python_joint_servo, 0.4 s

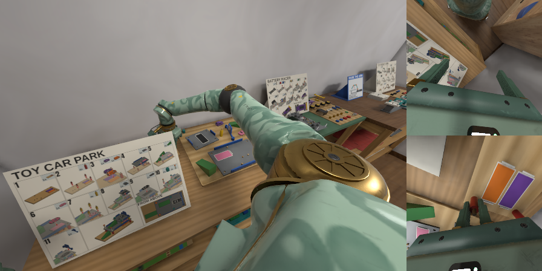R joints 99 49 -108 72 -110 85 -101, 571 -389 63, -1 -1 -100, 99 13 -1, 19. L joints 125 40 -98 124 143 -104 115, 387 138 263, -1 -1 -100, -1 100 -1, 110. Torso joints 277. Base. Head -54 39. Camera 142 -70 544, 46 -63 -62, -81 -59 0
right.servo_j([1.723, 0.863, -1.890, 1.254, -1.917, 1.489, -1.755])
right.gripper.move(0.019)
left.servo_j([2.173, 0.700, -1.708, 2.157, 2.500, -1.823, 2.006])
left.gripper.move(0.110)
torso.move(0.277)
base.move(0.000, 0.000, 0.000)
head.move(-0.941, 0.672)

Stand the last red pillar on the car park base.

right.servo_j([1.700, 0.858, -1.887, 1.244, -1.915, 1.466, -1.748])
right.gripper.move(0.000)
